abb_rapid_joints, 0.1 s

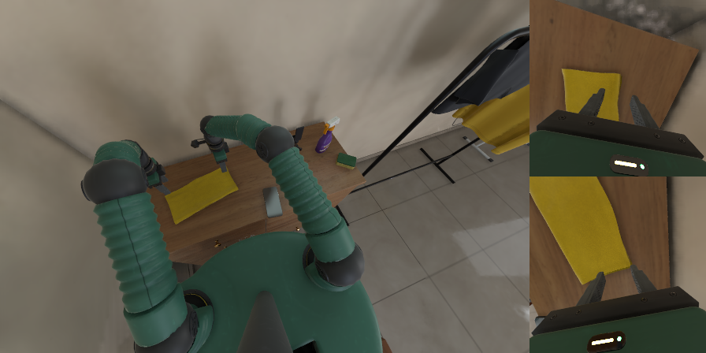R joints -9 61 23 63 -21 57 -62, 601 18 90, 3 5 -100, 100 6 3, 55. L joints -5 52 -22 82 20 51 72, 573 284 91, 0 2 -100, 100 6 0, 56. Torso joints 717. Base. Head -20 62. Camera 97 -19 825, 45 -16 -88, -34 -94 0
T_ROB_R: MoveAbsJ [-9.3,61.1,22.6,62.8,-21.3,57.2,-61.8], vmax, fine, tool0;
T_ROB_R: g_MoveTo 55.5;
T_ROB_L: MoveAbsJ [-4.9,51.6,-21.6,81.5,20.5,50.5,71.5], vmax, fine, tool0;
T_ROB_L: g_MoveTo 55.5;
Set_torso [717.0];
Set_base [0.0,0.0,0.0];
Set_head [-19.6,61.5];

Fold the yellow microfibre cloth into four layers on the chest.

T_ROB_R: MoveAbsJ [-6.5,53.9,22.2,76.9,-18.3,47.8,-53.3], vmax, fine, tool0;
T_ROB_L: MoveAbsJ [-7.7,51.1,-20.4,81.3,17.7,50.6,67.9], vmax, fine, tool0;
T_ROB_L: g_MoveTo 52.5;
